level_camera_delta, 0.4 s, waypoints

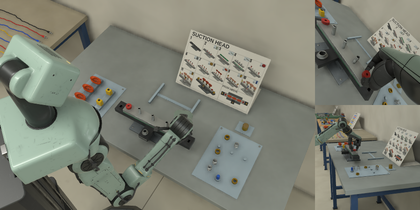R 55 1212 732, 0 100 0, 17 1 99, 13, tips 20 33 148, 21 77 150, 8 54 76, -14 51 67. Base. Camera 1326, -3 81 59, 100 4 0

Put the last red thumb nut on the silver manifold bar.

R499500500500556499487t502515496i502486495m500500501r500499501 B500500500
